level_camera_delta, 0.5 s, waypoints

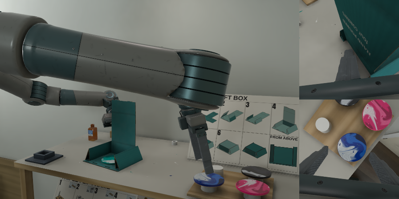R 167 325 849, 23 97 2, 8 0 -100, 112. L -104 380 1197, 36 71 -61, -86 0 -51, 0. Base. Camera 421, 0 15 99, 100 1 0

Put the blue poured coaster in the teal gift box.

R513502491500500499500 L500500500500500500501 B500500500
